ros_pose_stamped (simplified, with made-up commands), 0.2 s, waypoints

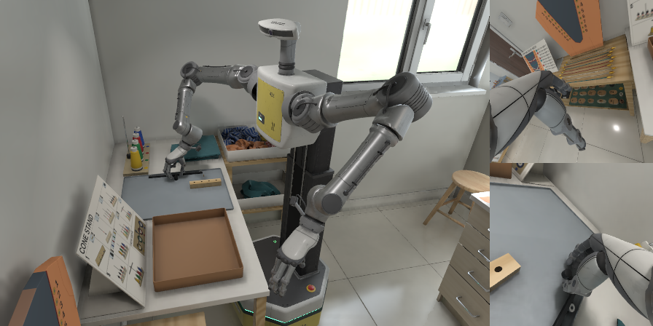R 459 -320 30, -1 -1 -100, 100 5 -1, 34, tips 14 26 134, 26 76 135, 7 76 136, -11 43 72. L 378 618 214, 0 0 -100, -92 -40 0, 104, tips 9 10 133, 25 -112 135, 6 -113 135, -11 -113 131. Base. Camera 784 1187 948, -37 -79 -49, -91 42 2
right_pose: {position: {x: 0.4594, y: -0.3205, z: 0.0301}, orientation: {x: -0.688, y: -0.725, z: 0.004, w: 0.000}}
right_gripper: {position: 0.0339}
right_thumb: {thumb_x: 0.0145, thumb_y: 0.0255, thumb_z: 0.1340}
right_index: {index_x: 0.0256, index_y: 0.0757, index_z: 0.1354}
right_middle: {middle_x: 0.0066, middle_y: 0.0756, middle_z: 0.1356}
right_ring: {ring_x: -0.0106, ring_y: 0.0434, ring_z: 0.0717}
left_pose: {position: {x: 0.3778, y: 0.6176, z: 0.2137}, orientation: {x: 0.836, y: -0.549, z: 0.000, w: 0.001}}
left_gripper: {position: 0.1037}
left_thumb: {thumb_x: 0.0088, thumb_y: 0.0100, thumb_z: 0.1331}
left_index: {index_x: 0.0249, index_y: -0.1124, index_z: 0.1349}
left_middle: {middle_x: 0.0065, middle_y: -0.1126, middle_z: 0.1353}
left_ring: {ring_x: -0.0114, ring_y: -0.1132, ring_z: 0.1313}
base: {forward: 0.0000, left: 0.0000, turn_left: 0.000}

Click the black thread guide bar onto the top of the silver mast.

right_pose: {position: {x: 0.4594, y: -0.3211, z: 0.0215}, orientation: {x: -0.688, y: -0.725, z: 0.001, w: -0.001}}
right_gripper: {position: 0.0341}
right_thumb: {thumb_x: 0.0142, thumb_y: 0.0249, thumb_z: 0.1341}
right_index: {index_x: 0.0256, index_y: 0.0759, index_z: 0.1347}
right_middle: {middle_x: 0.0074, middle_y: 0.0757, middle_z: 0.1352}
right_ring: {ring_x: -0.0106, ring_y: 0.0441, ring_z: 0.0712}
left_pose: {position: {x: 0.3779, y: 0.6181, z: 0.2133}, orientation: {x: 0.836, y: -0.549, z: 0.000, w: 0.001}}
